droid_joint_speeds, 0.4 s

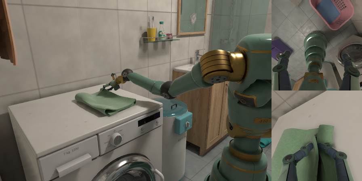R joints -43 25 126 60 45 -52 104, -298 -656 887, -18 -82 -54, -75 47 -47, 4, tips 0 -10 95, 0 5 94. L joints 100 18 -69 101 -82 111 -4, 358 -4 1022, 0 0 -100, 0 -100 0, 83, tips 0 50 96, 0 -49 97. Torso joints 311. Camera 711 -394 1204, -95 -8 -30, -7 100 -3

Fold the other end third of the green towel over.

[0.00, 0.01, 0.02, -0.05, 0.05, 0.03, -0.04, 1.00, 0.000, 0.066, -0.045, 0.000, -0.087, -0.073, 0.00, 0.00, 0.00, 0.00, 0.00, 0.00, 0.00, 0.00, 0.000, 0.000, 0.000, 0.000, 0.000, 0.000, 0.000]
